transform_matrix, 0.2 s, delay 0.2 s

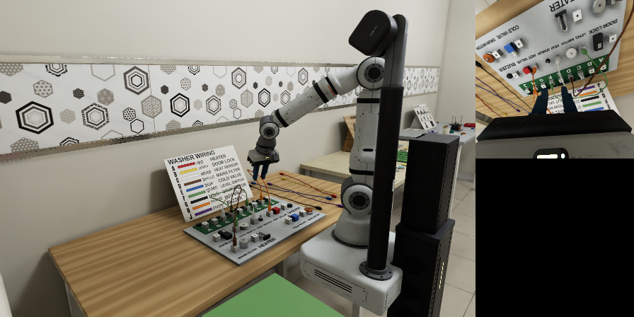R 412 124 1045, 35 -11 -93, 30 95 0, 26. Base. Camera -384 958 1415, 72 -65 -25, -68 -73 -3
matrix: -0.888 0.300 0.347 0.412 0.280 0.954 -0.108 0.124 -0.364 0.001 -0.931 1.045; gripper: 0.026
base: 0.000 0.000 0.000

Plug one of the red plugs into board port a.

matrix: -0.967 0.235 0.096 0.411 0.234 0.972 -0.024 0.053 -0.099 -0.001 -0.995 1.082
